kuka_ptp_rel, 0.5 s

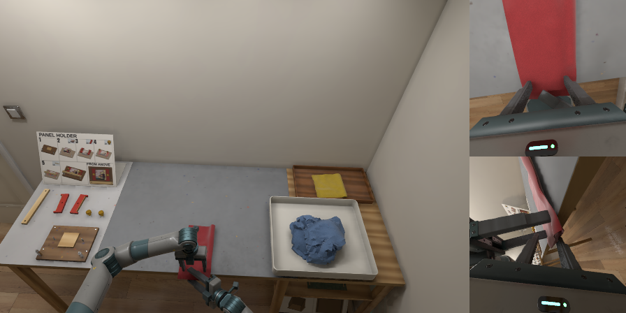R joints 9 38 -40 129 -146 32 -69, 512 -32 13, 58 77 -26, -41 0 -91, 48. L joints 66 9 -71 99 -112 106 82, 544 -43 16, 0 -2 -100, 1 -100 2, 84. Torso joints 638. Base. Camera -74 -236 1349, 71 2 -70, 5 -100 2

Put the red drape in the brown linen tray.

R: PTP_REL {A1 0.40, A2 0.21, A3 0.18, A4 0.24, A5 0.41, A6 0.34, A7 0.21}
R: GRIP(35.9)
